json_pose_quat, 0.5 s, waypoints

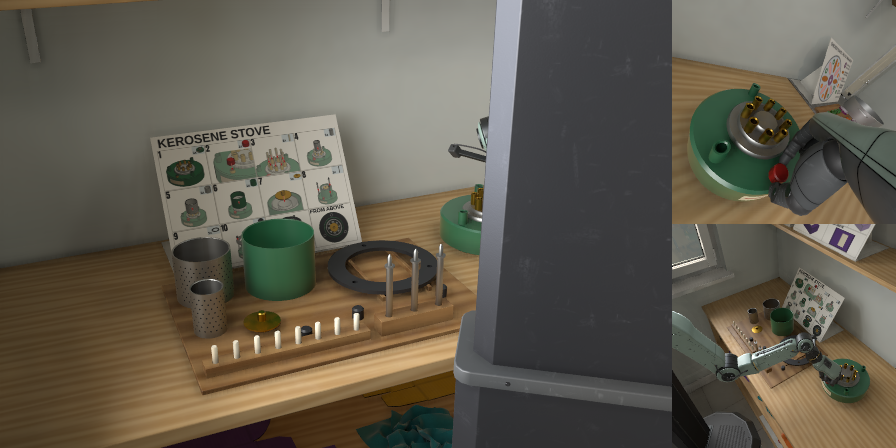R 697 91 81, 0 0 -100, 92 -38 0, 17, tips 20 32 148, 22 81 149, 8 54 84, -14 50 74. Base. Camera -787 89 721, 88 23 -41, 24 -97 -2
{"arm": {"position": [0.697, 0.091, 0.081], "rotation": [0.002, -0.831, -0.556, 0.001], "gripper": 0.017, "thumb": [0.020, 0.032, 0.148], "index": [0.022, 0.081, 0.149], "middle": [0.008, 0.054, 0.084], "ring": [-0.014, 0.050, 0.074]}, "base": [0.000, 0.000, 0.000]}

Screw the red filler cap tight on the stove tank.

{"arm": {"gripper": 0.000, "thumb": [0.004, 0.045, 0.148], "index": [0.037, 0.069, 0.149], "ring": [-0.014, 0.050, 0.073]}, "base": [0.000, 0.000, 0.001]}
